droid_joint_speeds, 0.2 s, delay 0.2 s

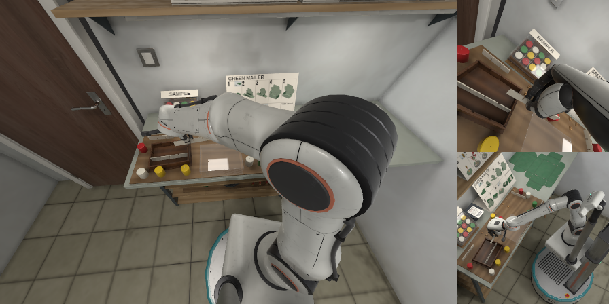R joints -56 12 110 -57 40 59, 466 453 130, 7 -3 -100, 94 33 5, 0, tips 21 56 176, 34 75 178, 8 76 178, -14 60 79, -31 60 72. Torso joints 480. Camera 13 171 697, 58 10 -81, 18 -98 0

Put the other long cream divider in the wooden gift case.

[-0.28, 0.45, -0.60, -0.09, 0.30, 0.00, 1.00, 0.000, 0.000, 0.000, 0.000, 0.000, 0.000, 0.000, 0.000, 0.000, 0.000, 0.000, 0.000, 0.000, 0.000, 0.000, 0.000]
